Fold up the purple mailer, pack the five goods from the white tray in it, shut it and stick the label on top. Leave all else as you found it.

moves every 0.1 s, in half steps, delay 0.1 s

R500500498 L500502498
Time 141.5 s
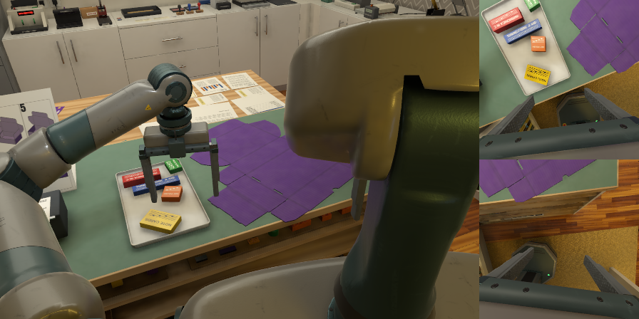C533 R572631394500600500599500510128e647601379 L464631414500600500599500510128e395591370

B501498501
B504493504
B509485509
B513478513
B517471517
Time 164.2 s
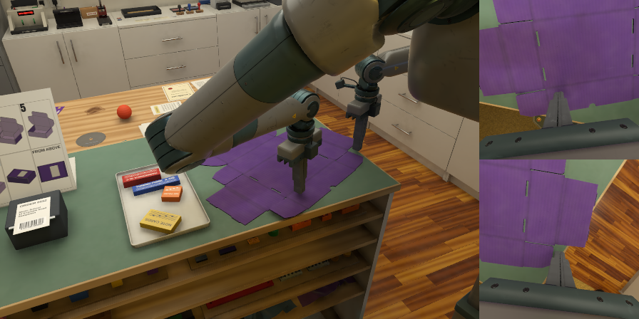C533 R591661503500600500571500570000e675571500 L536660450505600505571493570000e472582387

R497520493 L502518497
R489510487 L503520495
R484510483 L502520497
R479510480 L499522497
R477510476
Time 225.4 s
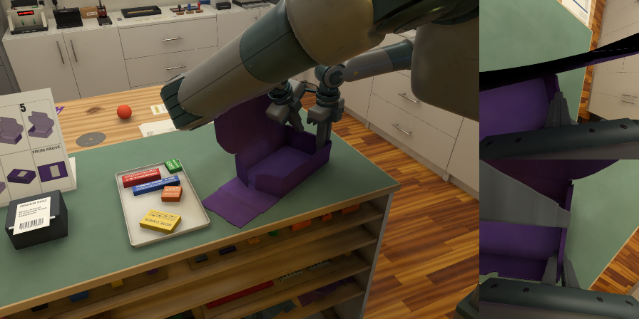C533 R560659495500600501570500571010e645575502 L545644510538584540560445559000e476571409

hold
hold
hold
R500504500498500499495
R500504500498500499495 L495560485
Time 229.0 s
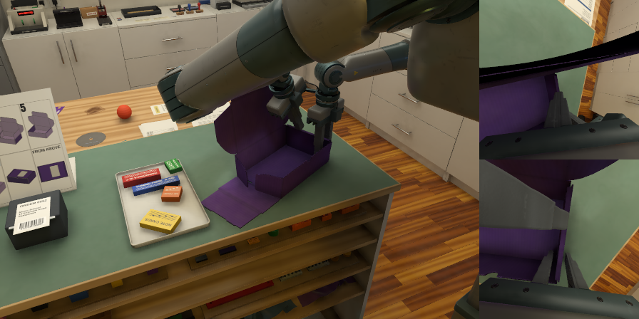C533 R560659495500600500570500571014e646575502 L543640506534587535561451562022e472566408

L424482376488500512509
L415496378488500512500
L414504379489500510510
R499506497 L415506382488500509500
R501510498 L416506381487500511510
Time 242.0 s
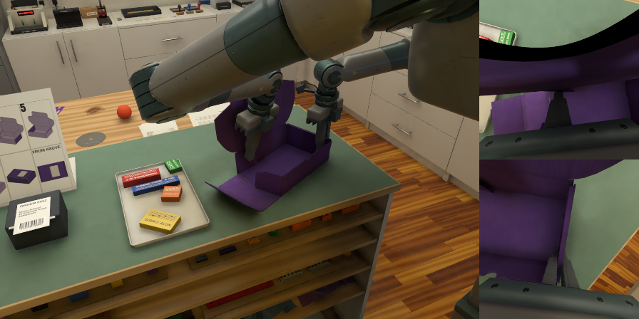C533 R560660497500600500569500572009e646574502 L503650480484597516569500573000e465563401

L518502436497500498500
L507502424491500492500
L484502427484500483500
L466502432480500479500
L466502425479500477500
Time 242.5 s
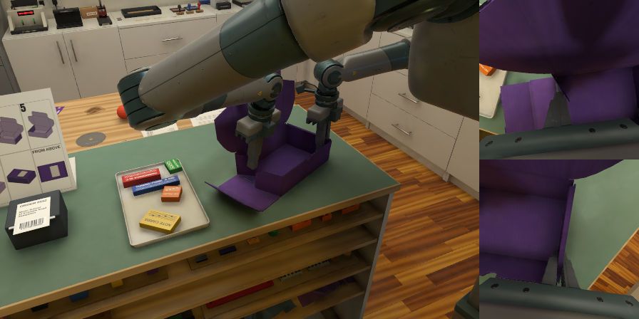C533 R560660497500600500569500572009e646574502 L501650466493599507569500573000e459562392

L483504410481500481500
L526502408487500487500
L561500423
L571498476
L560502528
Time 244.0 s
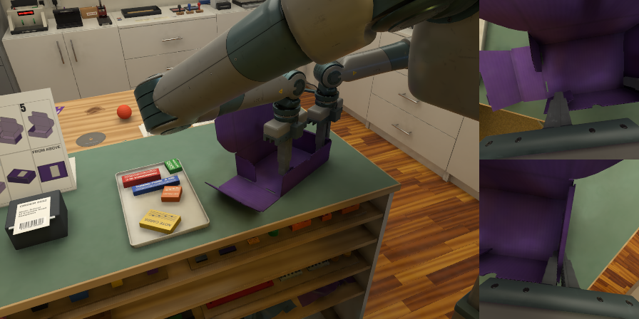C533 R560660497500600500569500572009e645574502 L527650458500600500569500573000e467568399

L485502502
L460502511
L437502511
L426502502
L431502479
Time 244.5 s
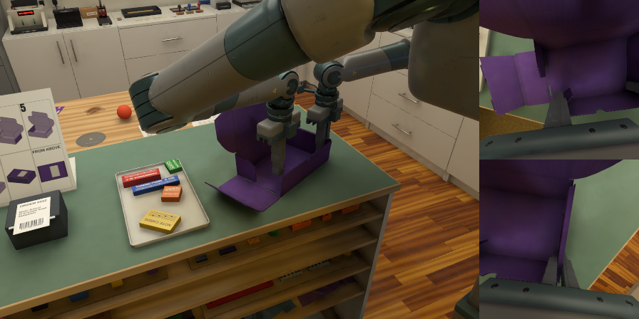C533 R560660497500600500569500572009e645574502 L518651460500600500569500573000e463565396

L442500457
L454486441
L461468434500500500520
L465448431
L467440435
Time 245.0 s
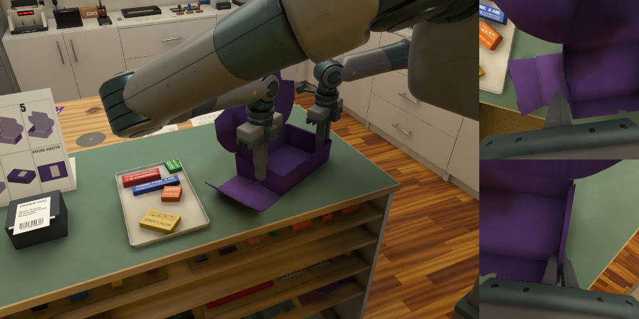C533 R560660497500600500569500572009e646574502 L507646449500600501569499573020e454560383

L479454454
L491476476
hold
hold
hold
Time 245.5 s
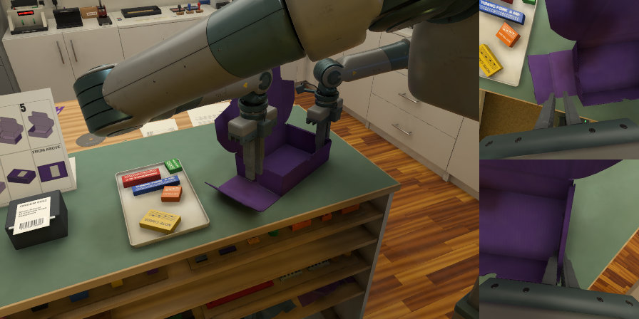C533 R560660497500600500569500572009e646574502 L505640444500600500569499573020e451556378

hold
hold
L474506465500502500525
L451514435500502500534
L443540425
L460566443
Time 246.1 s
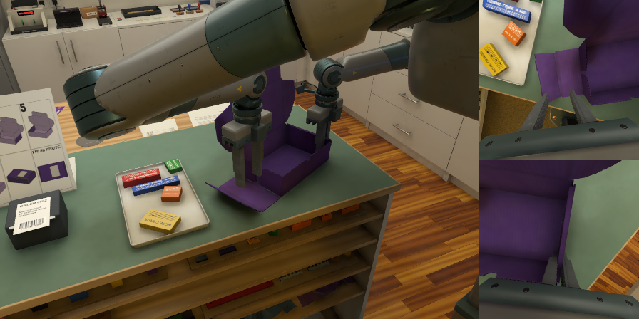C533 R560660497501600500569500572009e645574502 L498642436500600500569500572054e448554368

L481586470
L496588491499500502500
L510562506
L519530514499500502490
L522500518
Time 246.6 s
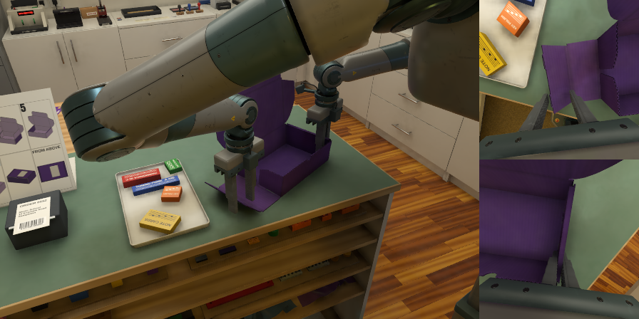C533 R560660497501600500569499572009e645574502 L497656434500600500569500572047e450560366

L523486519502500501485
L524482522
L525486520500500500486
L522488521
L520494517500500500490
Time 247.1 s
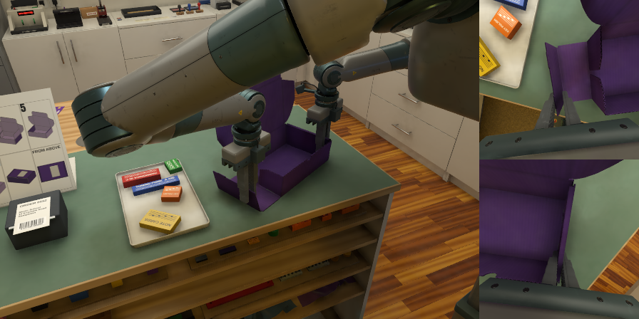C533 R560660497501600500569499572009e645574502 L501653439500600500569500572008e452561371

L510498506
L502502497
L498504492
hold
hold
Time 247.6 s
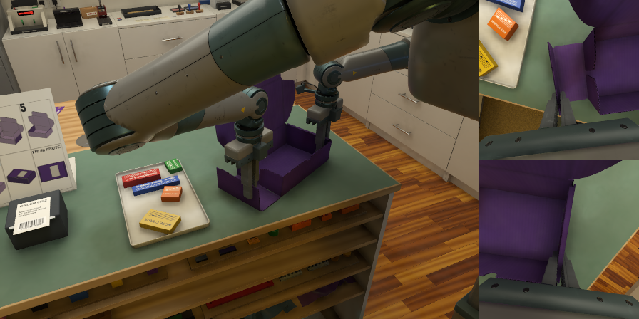C533 R560660497501600500569499572009e646574502 L502653439500600500569500572008e452561372

L502502497500500500492
hold
hold
hold
hold
hold
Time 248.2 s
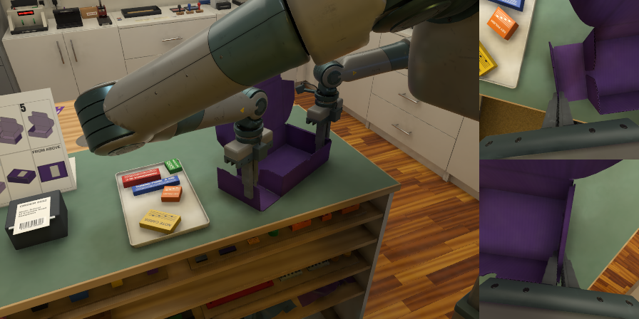C533 R560660497500600500569500572009e645574502 L502653439501600501569499572002e452561371

L501492498
L503482499
L504470500
L506466501
L511460505
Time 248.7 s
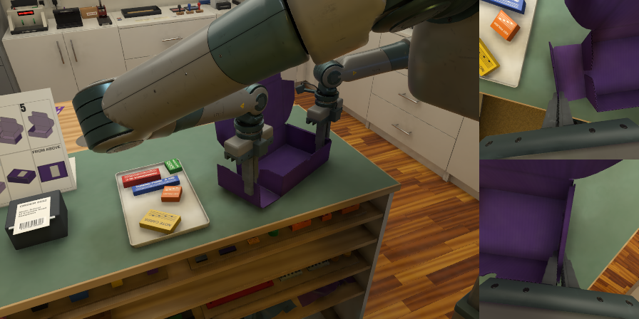C533 R560660497500600500569500572009e646574502 L502648439500600501569499573002e451559372

L514458508
L518456513
L522458518
L527460526
L531460530
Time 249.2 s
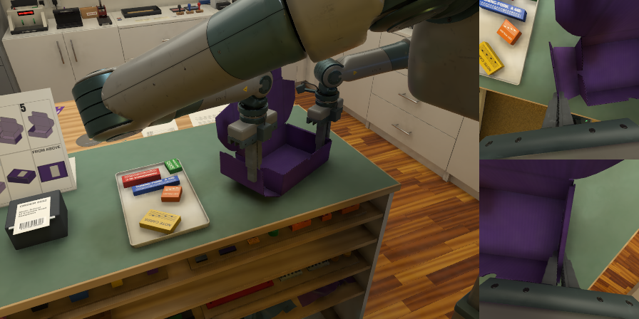C533 R560660497500600500569500572009e646574502 L506638443500600500569500573002e451557377

L537464535
L542472538500500500500
L548482544
L549490546
L539498536
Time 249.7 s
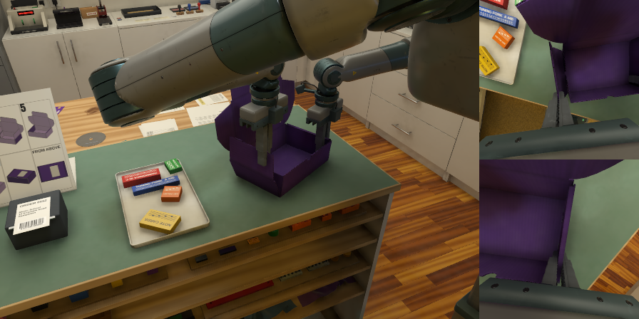C533 R560660497501600500569499572009e645574502 L513633451499600499569501573002e455557389

hold
hold
hold
hold
L501498498500500500500
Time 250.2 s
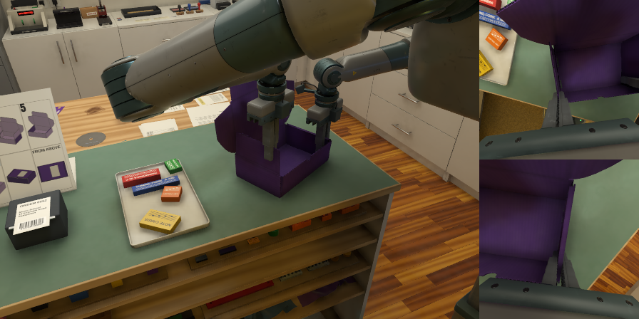C533 R560660497500600500569499572009e645574502 L516633453500600500569500573002e457557392

hold
hold
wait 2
L501498498
hold
hold
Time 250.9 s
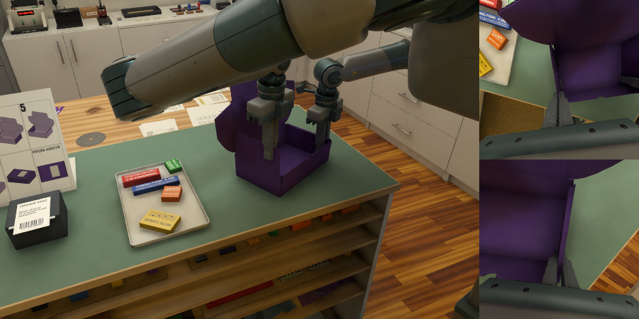C533 R560660497500600500569500572009e646574502 L515633453499600500569501572002e456557392

hold
hold
L504504498500500500516
L507506500
L507506500501500498500
hold
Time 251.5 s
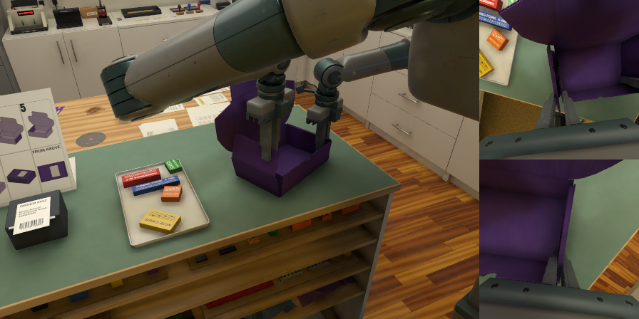C533 R560660497501600500569499572009e645574502 L516633454500600500569500572018e457557393

L502492497
L500470493
L493452484
L481444470
L463454449500500500491
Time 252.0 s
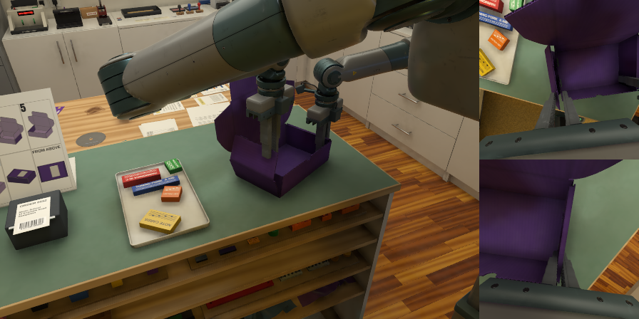C533 R560660497500600500569500572009e645574502 L515628452500600500569500572018e454553391

L443472428501500498500
L430496412502500497483
L427522406505500496500
L431544410506500494500
L442564422506500494500
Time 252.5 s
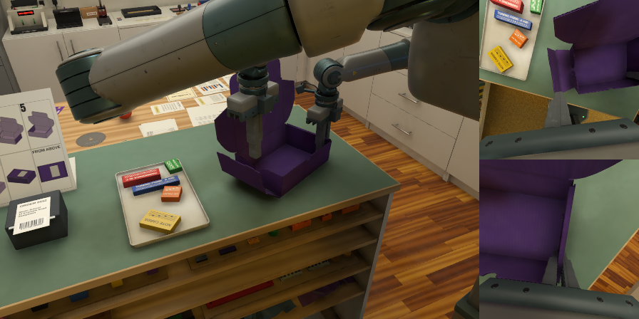C533 R560660497500600500569500572009e646574502 L500626435503600503569496572000e445548366

L456564442
L476544466
hold
hold
hold
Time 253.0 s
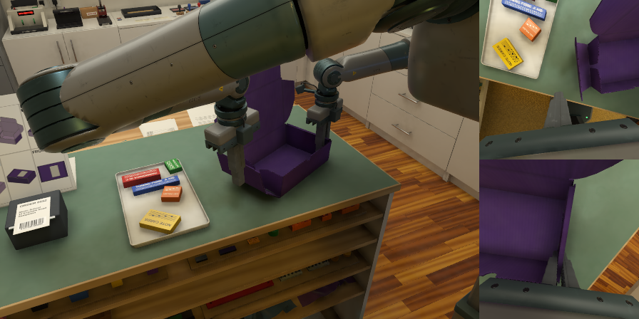C533 R560660497501600500569499572009e645574502 L494634428505600505569493572000e444548354

hold
hold
hold
L504502500
hold
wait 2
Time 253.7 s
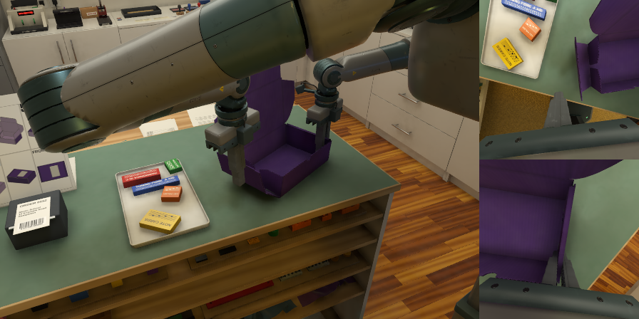C533 R560660497501600500569499572009e645574502 L495634428505600505569493572000e444548354

L523514524
L539532543501500498514
L539568543504500498509
L525590527508500495510
L523570519510500492500
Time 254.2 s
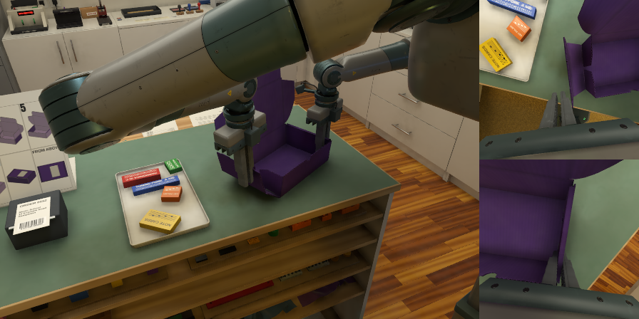C533 R560660497500600500569500572009e645574502 L500644435507600507569490572018e447555361

L530528523513500490516
L535492531515500488500
L538482533516500486516
L537484532517500484500
L537488532517500484500
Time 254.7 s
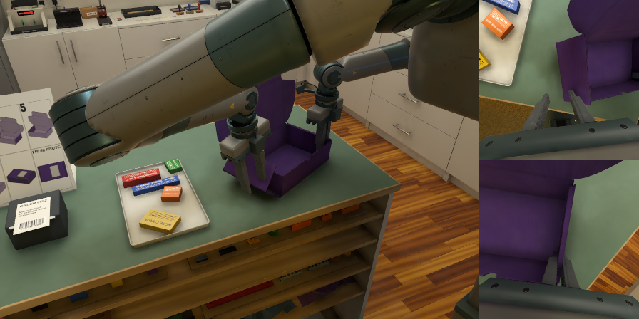C533 R561660497501600501569499572009e645574502 L506643441515597516567478571050e448558359

L543492538
L548492544506502494500e513514562
L552496549504502498500
L549502546504502498508
L545512542
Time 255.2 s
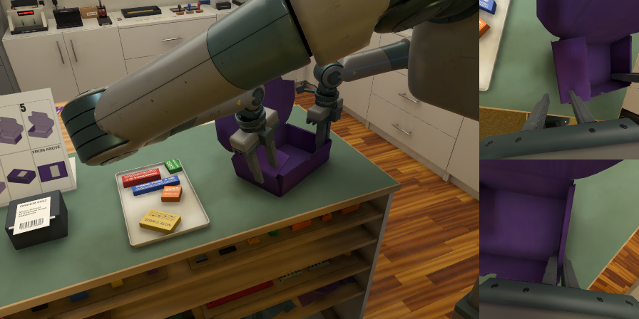C533 R561660497501600500569499572009e645574502 L515642450521595522566470569058e451561366

L539520536501500498500
L531528526497500501500
L522532518496500502500
L512534507493500507500
L501534498491500511485
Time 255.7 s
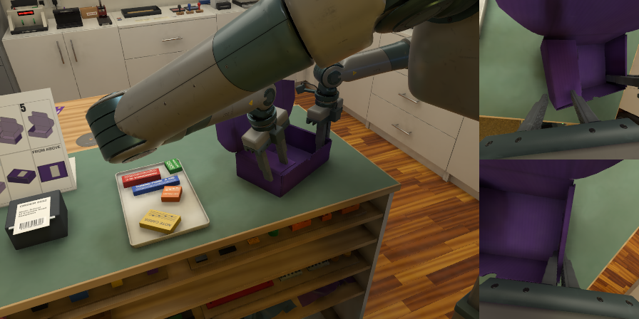C533 R561660497501600501569499572009e645574502 L521646456520596521566471569058e455566374

L496528491487500513500
L493522489483500516495
L495526490480500518500
L497534493479500520496
L500548493479500520500
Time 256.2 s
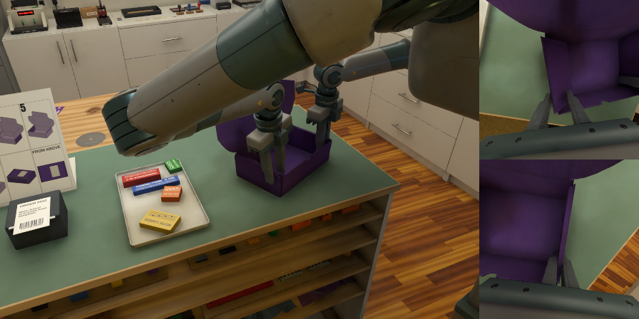C533 R560660497501600500569499572009e645574502 L520652455509599510568487572036e459568383

L500548496482500517486
L498538492487500513500
L496530491492500509486
L494522487
L496518491499502502492
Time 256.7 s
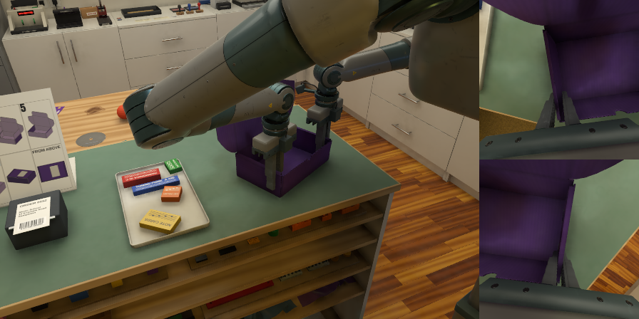C533 R560660497501600500569499572009e645574502 L518657454499600500569500573014e464570390

L500516493500500500493
L501514494501500498494
L502514497501500498495
hold
hold
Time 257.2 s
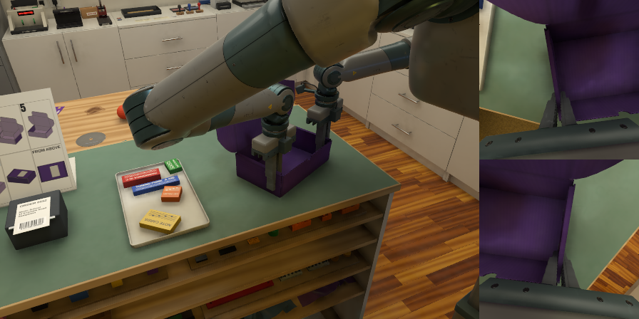C533 R560660497501600500569499572009e645574502 L518658453500600501569500573008e463570390

hold
R500502496500500500519
R500490496
R500458496
R501424498
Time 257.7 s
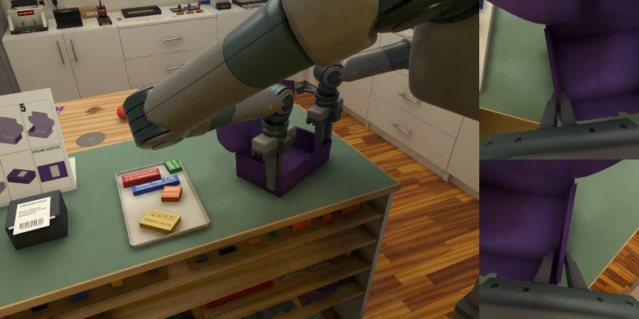C533 R560658497501600500569499572028e645574502 L518658453499600500569500573008e463570390

R499406497
R499408497
R500426496
R493446496497500501492
R458468493491500506500
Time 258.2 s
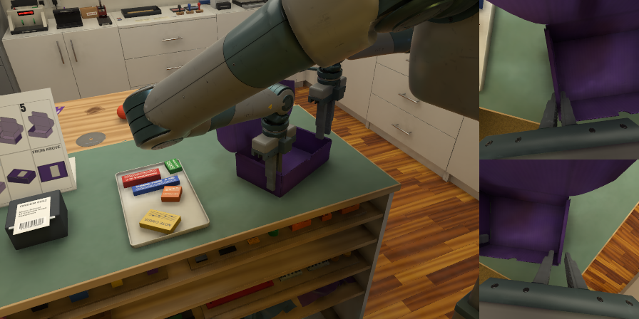C533 R560640497500600500569500572028e646566507 L518658453499600500569500573008e463570390

R415482485485500512485
R381492476481500516500e409514484
R369494469477500521496e404520476
R371498454474500526500e415528471
R379500437471500529500e427532467
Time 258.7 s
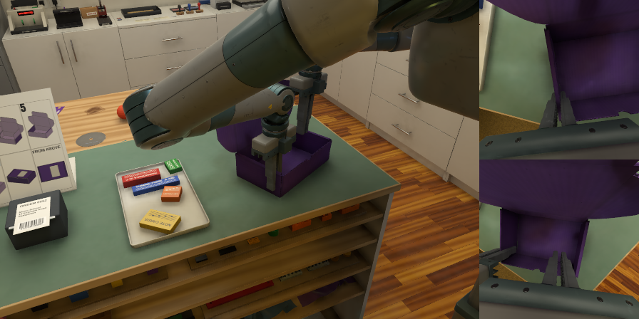C533 R538637492488598486568518571008e633568505 L518658453499600500569500573008e463570390

R383502426468500532500
R385502423468500532492
R389508420473500528500
R396518417479500522500
R411526420486502515500
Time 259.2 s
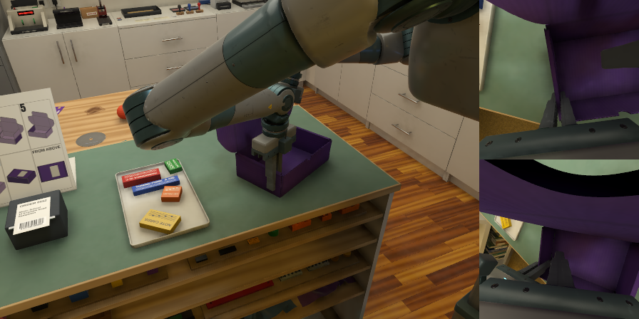C533 R511639475468588465561547564000e622576497 L518658453499600500569500573008e463570390

R429532428 L502512497498500499504
R457530452 L502510497
R480528476 L503506495
R498524496 L503504495
R503526499
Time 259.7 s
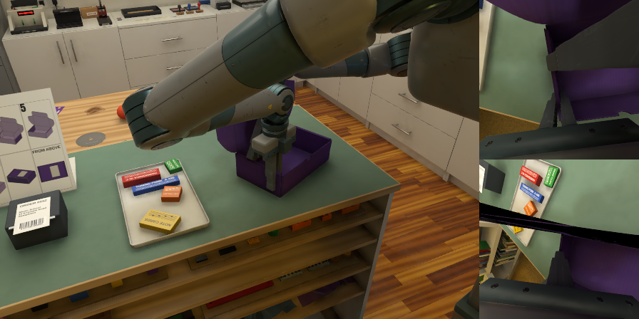C533 R503643467465586463560551562000e614580491 L518658453500600500569500573009e463570390

R505532503
R507538504
R507544504
R509548505 L503504495501500498514
R509550505 L502504497500500500503
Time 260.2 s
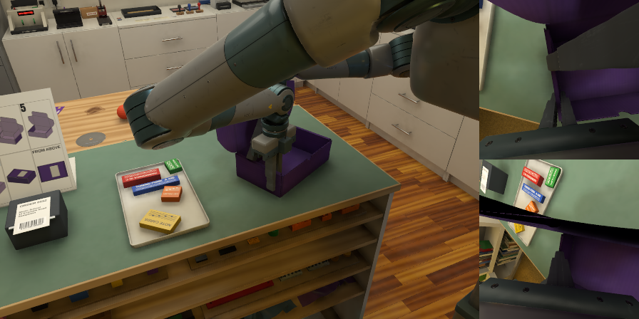C533 R503643468464585462559553562000e615580491 L518658453500600500569500573011e463570390

R509550505
R509550505
R509552505
hold
R509554505
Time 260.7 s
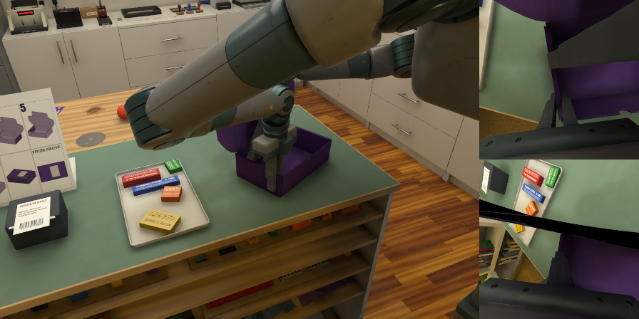C533 R504643468463584461558554561000e615581491 L518658453499600500569500573012e464570390

Re471510478
hold
hold
hold
hold
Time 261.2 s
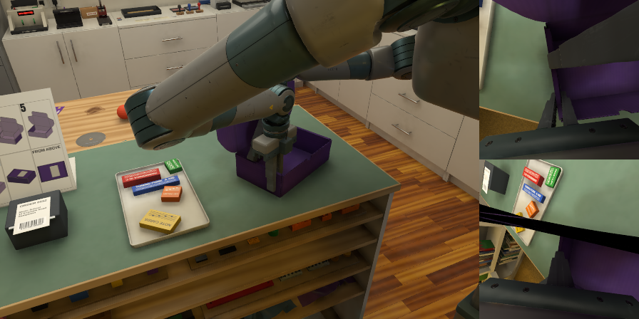C533 R504644468463584461558554561000e615581490 L518658453500600500569500573012e464570390

hold
hold
L494504501
hold
hold
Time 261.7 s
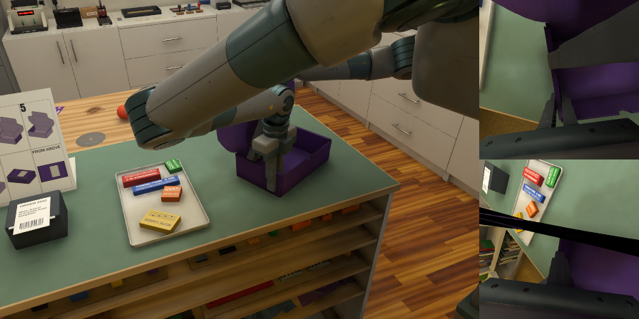C533 R504644468463584461558554561000e615581490 L518658453500600500569500573012e463570390

hold
R507552504
R507542504
R505526503
R504506500
R504486500
R504482500 L499502497
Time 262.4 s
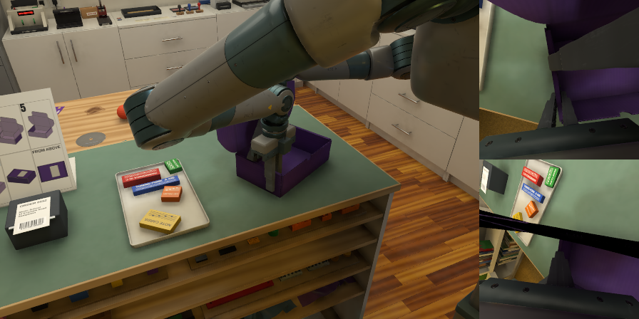C533 R504643468464585462559552562000e615581491 L518658453500600500569500573012e463570390

R504482498504500498500
R506490494
hold
hold
hold
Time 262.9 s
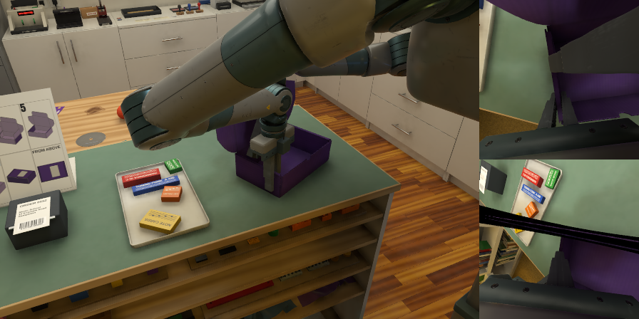C533 R504641468466587464560550562000e615579492 L517658453500600500569500573012e463570389

R533494530 L501496498500502500516
R562484559 L502484497
R590476586 L504460498
R597474590501498498514 L507440500
R603464580504496493512e556468539 L506424499
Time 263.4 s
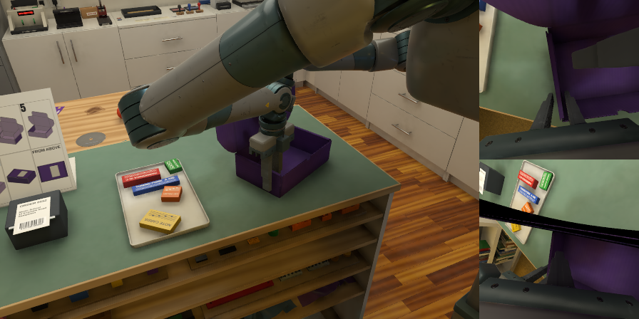C533 R514638478466587464560550563000e627576498 L517654453500600501569500572028e461567390

R606452565510492487510 L502422497
R611444552515490483500 L500434496
R614440547516490482513 L502448497498500499503
R616440548516490482500 L501466503
R613440553514488481509 L498474508500500500504
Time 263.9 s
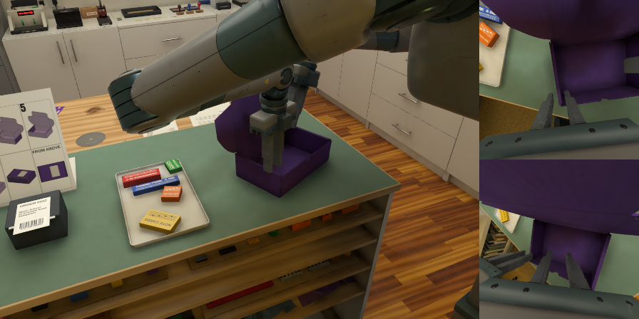C533 R536627492475592470560539569035e643566507 L517639453500600501569499572031e458561391

R602444567515488479500 L494480513
R588448582515488479507 L494482513499500502503
R570450599515488479500 L493482515
R556454612517488480505 L492482516
R540462618517488480500 L492480516
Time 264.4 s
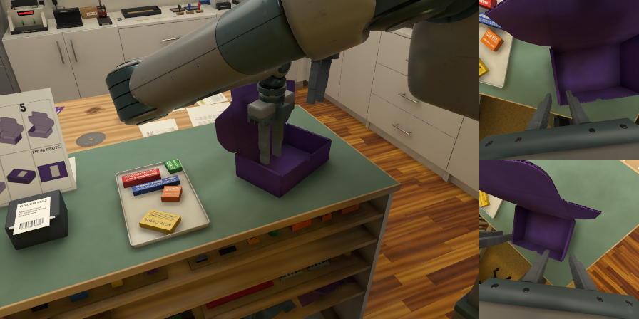C533 R556615509490597479558522578056e650552514 L516634456500600500569500572038e458558394

R525476621517490480500 L492482516500502500500
R499506617517490480500 L495480516
R479530607517490480500 L496480514500502500505
R475534571514492485500 L498486508500500500500
R485520536 L498494503500500500496
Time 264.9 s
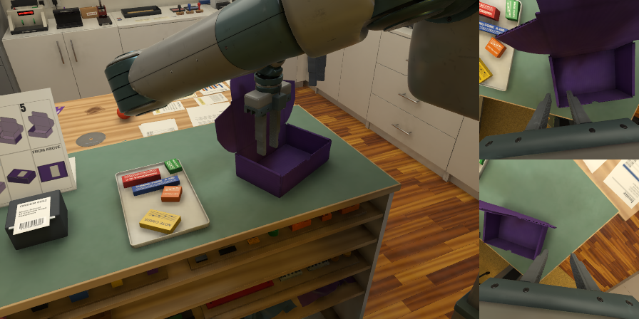C533 R558614534506599490554505584056e639545517 L514630460500600500570500572043e457555396

R495508509 L501500498
R501502498
hold
hold
hold
